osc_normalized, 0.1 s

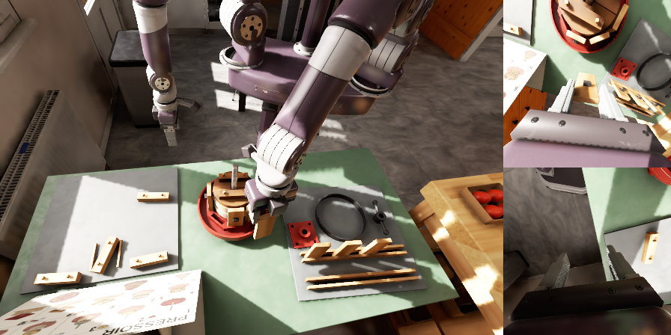R 202 -384 132, 0 0 -100, 95 32 0, 70. L 478 -24 249, 1 1 -100, -55 84 0, 45. Base. Camera 744 -41 760, -60 -6 -80, -22 97 9

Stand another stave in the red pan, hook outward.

[0.000, 0.000, 0.000, 0.000, 0.000, 0.000, -0.48, -0.069, -0.115, 0.047, -0.002, 0.001, 0.055, 0.25, 0.000, 0.000, 0.000]
